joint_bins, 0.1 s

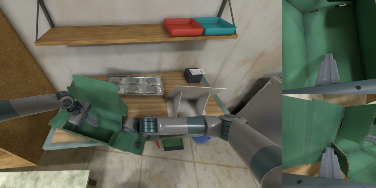R joints 51 23 -89 115 -154 63 -64, 501 92 858, 37 49 -79, 19 79 59, 0. L joints 68 58 -97 105 84 -53 -63, 532 279 850, 3 -33 -94, -95 29 -12, 0. Torso joints 813. Base. Head 0 46. Camera 132 1 1539, 69 0 -72, 0 -100 0

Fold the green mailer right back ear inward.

129 122 127 125 129 136 129 1 128 128 128 128 128 128 128 0 128 128 128 128 128 128
